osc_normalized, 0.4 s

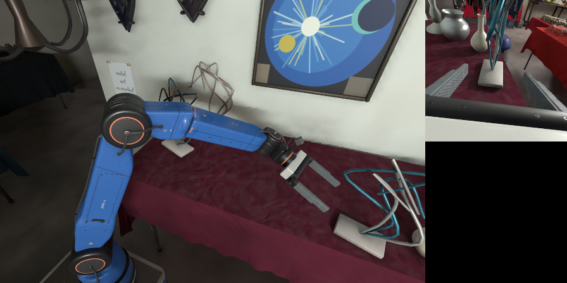R 654 -841 125, -27 -89 -38, -96 29 0, 128. Camera 60 -653 684, 75 31 -58, 38 -92 1

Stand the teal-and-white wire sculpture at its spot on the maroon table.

[-0.025, -0.170, -0.287, -0.050, 0.018, 0.003, -1.00]
